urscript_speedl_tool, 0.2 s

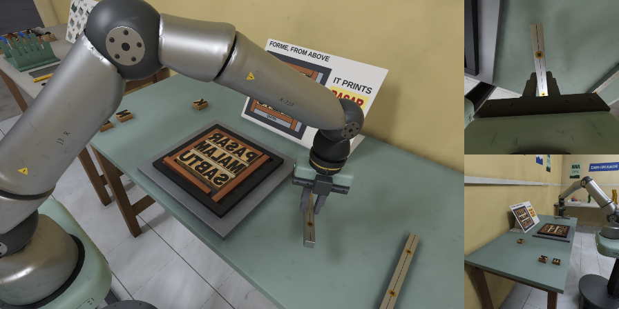R 174 492 383, -8 99 -9, 97 6 -21, 20. Base. Camera 587, -1 66 75, 100 1 0

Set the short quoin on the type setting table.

speedl(in_tool([0.051, -0.207, 0.011, 0.09, -0.10, -0.65]), a=5)
rq_move(235)
set_base([0.000, 0.000, 0.00])
